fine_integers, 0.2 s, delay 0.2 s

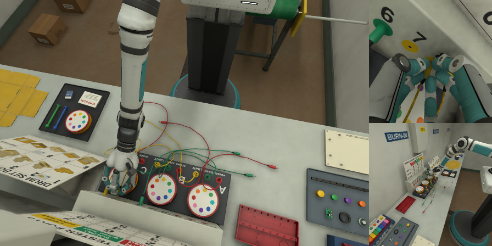R 826 -154 142, 84 -6 -54, -18 -97 -16, 17, tips 0 -16 147, 15 -5 147, 9 13 147, -10 14 147, -16 -6 147. Base. Camera 808 116 819, -37 -15 -92, -24 97 -6
82649,-15369,14168,-26818,3606,-14816,1655,0,-1626,14681,1493,-450,14658,913,1252,14660,-984,1395,14685,-1617,-558,14672,0,0,0

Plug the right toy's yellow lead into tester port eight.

82932,-15426,14398,-25947,3371,-16062,1410,0,-1633,14682,1524,-454,14672,937,1271,14674,-1262,-434,13972,-794,1024,13961,10,9,1
